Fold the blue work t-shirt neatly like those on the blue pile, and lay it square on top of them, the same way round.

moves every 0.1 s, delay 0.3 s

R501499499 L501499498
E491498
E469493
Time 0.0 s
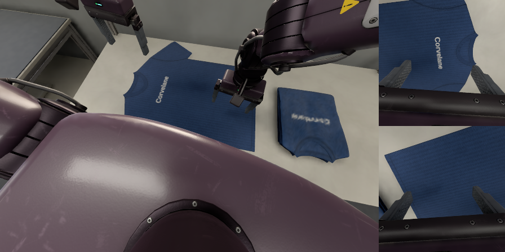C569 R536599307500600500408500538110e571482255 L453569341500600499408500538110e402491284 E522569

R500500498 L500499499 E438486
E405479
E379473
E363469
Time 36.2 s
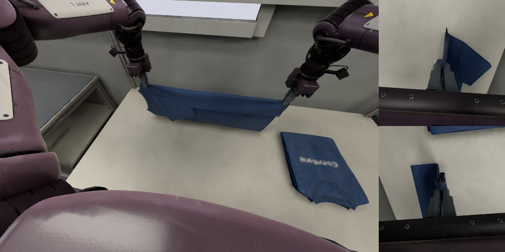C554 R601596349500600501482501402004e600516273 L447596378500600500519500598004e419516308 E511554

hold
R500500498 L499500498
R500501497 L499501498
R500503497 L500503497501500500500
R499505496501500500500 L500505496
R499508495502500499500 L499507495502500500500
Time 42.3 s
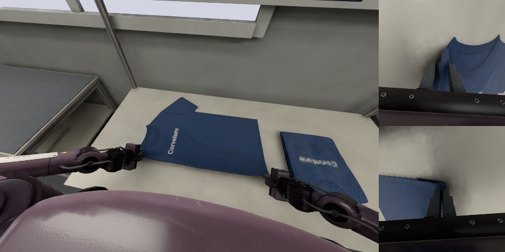C554 R590657289509587549484550415005e628552208 L436657319509587549516450585026e370552259 E511554

hold
R500499497 L499499498
R499497495498500500500 L499497495498500500500
R498494493496500501500 L499494493496500500500
R498492492495500501500 L499492492495500501500
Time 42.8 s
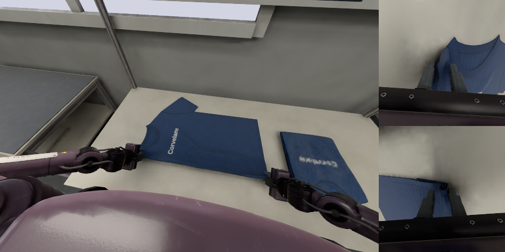C554 R590657289509587549484550415026e628552208 L436657319509587549516450585026e370552259 E511554

R498490492494500501500 L499490492494500501500
R499489493493500501500 L499489493493500501500
R500488495493500501500 L499488494493500502500
R499487497492500502500 L499487496492500502500
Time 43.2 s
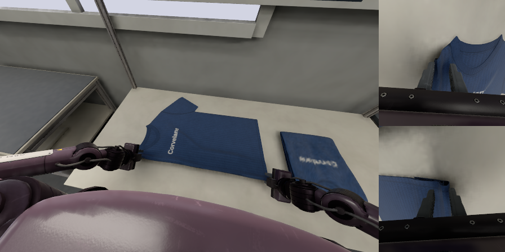C554 R589655286508590544483544412026e627552206 L436655316508590544517456588026e370552256 E511554

R499485498491500502500 L499485498491500502500
R500484498491500501500 L500484499491500501500
R501483502493500501530 L500483503493500501530
R502482509495500501500 L501482509496500501500
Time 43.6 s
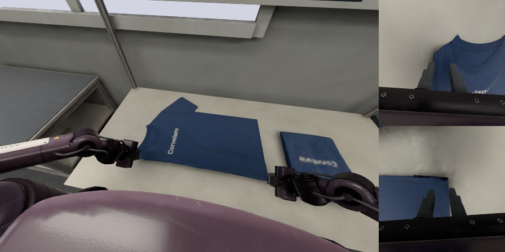C554 R589649285506594533482534407026e628552207 L435649314506594533518466592026e370552257 E511554

R503483515497500500500 L503483515497500501500
R503486520497500500500 L504486520497500501500
R504489526497500501500 L505489525496500501500
R505493531496500501500 L506492530496500501500
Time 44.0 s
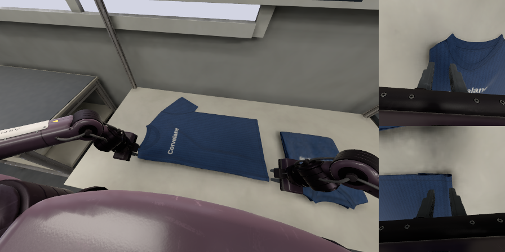C554 R590642287504597524482525405027e629551213 L436642317505597525518475595028e371551263 E511554

R507495536496500500500 L507495536496500501500
R508496541496500500500 L508496541496500501500
R508497544495500501500 L508497545496500501500
R508497546495500501500 L508498546496500501500
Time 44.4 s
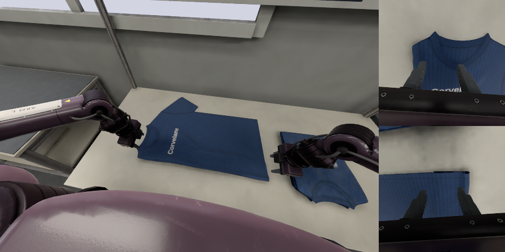C554 R592638300503598519482519404056e630549226 L438638329503598519518481596056e375550276 E511554

R508498546496500501500 L509499546495500501500
R508501544496500501500 L508501543495500501500
R508504541496500500500 L508503540496500501500
R507506537497500500500 L507506537497500500500
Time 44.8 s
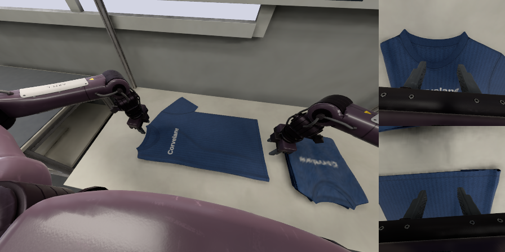C554 R596637319502599511481512402056e627548245 L442637349502599512519488598056e385548292 E511554

R506508533497500501500e475501538 L506508534497500500500e535501526
R505509529497500500500 L505509529497500501500
R505508525498500500500 L504508525
R504508519498500500500 L503508519499500501500
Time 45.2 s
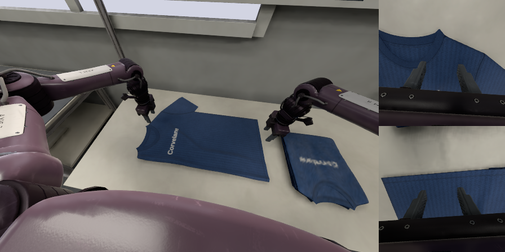C554 R599639337501600505481505402056e618548263 L445639367502600504518495598056e399548306 E511554

R503505513 L503505514499500501500
R502502509500500500500 L502502509499500500500
R501501504 L500501504
hold
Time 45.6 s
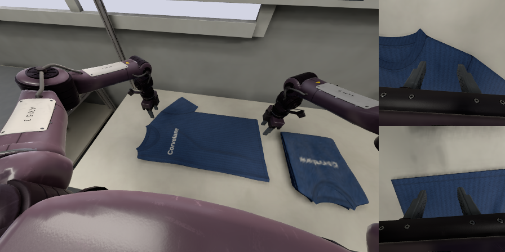C554 R601643348500600500482500402056e608550276 L447643377500600501519499598056e413550313 E511554

hold
hold
hold
R500500498 L500500499
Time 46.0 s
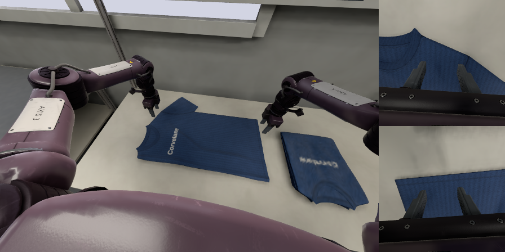C554 R602644350500600500482500402056e605551279 L448644379500600500519500598056e417551315 E511554

R500501498e494499505 Le507498503
Re494497506 L500500498
Re492496506 Le508496503
Re492495507 Le509494503
Re491493508 Le510493503
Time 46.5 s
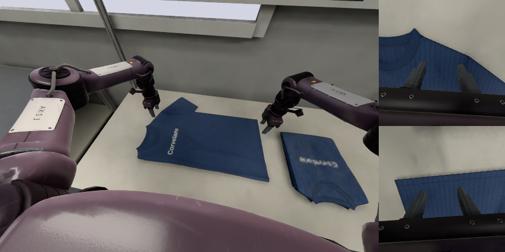C554 R602645350500600500481500402056e605551279 L448645379500600500519500598056e417551315 E511554

Re490495507 Le510493503
Re490494507 Le511493503
Re490494507 Le511494503
Re490495507 Le510495502
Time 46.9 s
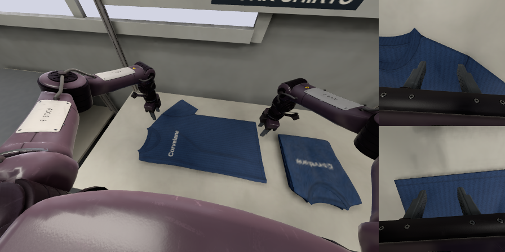C554 R602652350500600500482500402056e604554280 L448652379500600500519500598056e419555316 E511554

R500498499e491497506 L499498498e510496502
Re492498505 L500498498e509498503
hold
hold
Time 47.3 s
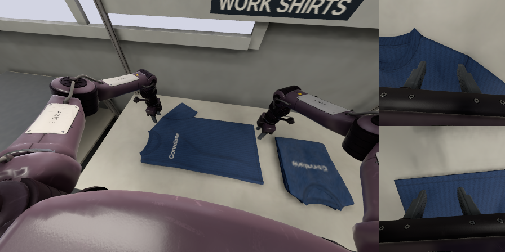C554 R602660350500600500482500402056e601559281 L448660379500600500519500598056e421559316 E511554

hold
hold
R499502498 L500502498
R499506499 L500506499
R498512500 L500512499
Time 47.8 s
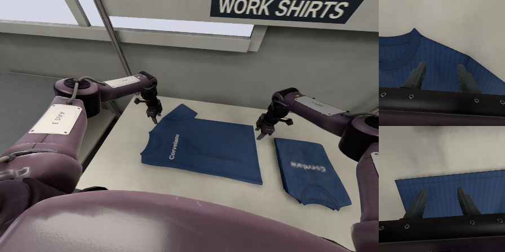C554 R602662350500600501482501402056e601560281 L448661379500600500519500598056e422559316 E511554

R498517502 L500517500
R497520502 L500520500
R497519502 L500520500
R498517501 L500518500
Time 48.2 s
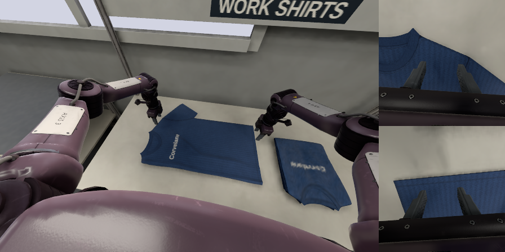C554 R601665351500600501481501402056e599562283 L448664380500600500519500598056e424561316 E511554

R498515500 L500515499
R498512500 L500511499
R498509499 L500508498
R499505498 L500505498
